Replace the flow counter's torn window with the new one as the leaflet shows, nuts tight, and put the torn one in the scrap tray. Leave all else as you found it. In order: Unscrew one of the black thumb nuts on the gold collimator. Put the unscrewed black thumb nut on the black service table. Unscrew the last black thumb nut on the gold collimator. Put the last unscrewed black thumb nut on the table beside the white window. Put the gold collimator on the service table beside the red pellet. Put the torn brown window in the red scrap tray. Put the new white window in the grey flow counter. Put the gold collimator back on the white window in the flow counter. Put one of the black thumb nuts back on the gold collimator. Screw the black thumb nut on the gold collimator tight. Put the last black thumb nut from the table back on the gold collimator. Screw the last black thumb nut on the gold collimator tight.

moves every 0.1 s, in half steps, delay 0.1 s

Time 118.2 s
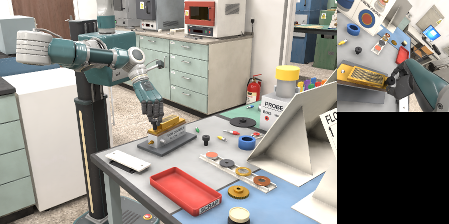C520 R482598516500600500556499417016t516525624i515568625m507544569r490541562l478541555e398531495

Rt501515497i502485497
Rt497513497
Ri503486496
Rt496514497i504486496
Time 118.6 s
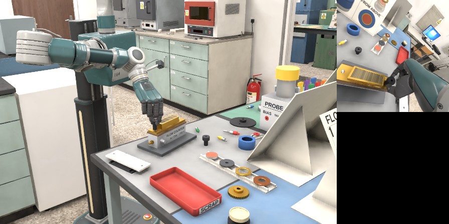C520 R482598516500600500556499417011t515529624i515565625m507544569r490541562l478541555e398531495

Rt496515497i504485496
Rt497516497i504485496
Rt498517497i503485496
Rt499517497i502484496
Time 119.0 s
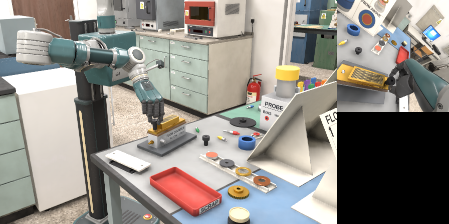C520 R482598516500600500556499417008t508530624i522563625m507544569r490541562l478541555e399531495

Rt501517497i501484495
hold
Rt496501500i503499500
Rt495498500i504502500
